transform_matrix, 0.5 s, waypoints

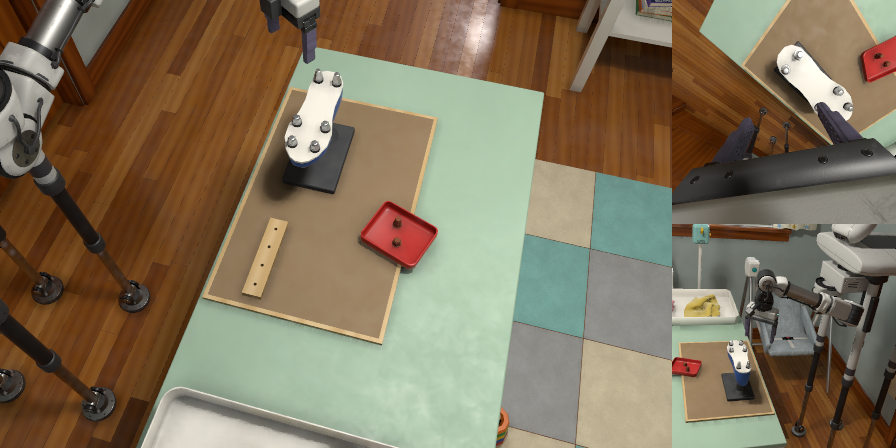R 672 267 279, 1 0 -100, 75 -66 0, 89. Camera 865 -550 1051, -7 51 -86, 99 14 0
matrix: 0.658 0.753 0.005 0.672 0.753 -0.658 0.000 0.267 0.004 0.004 -1.000 0.279; gripper: 0.089

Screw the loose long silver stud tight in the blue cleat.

matrix: 0.658 0.753 0.004 0.671 0.753 -0.658 0.002 0.266 0.004 0.002 -1.000 0.279; gripper: 0.110
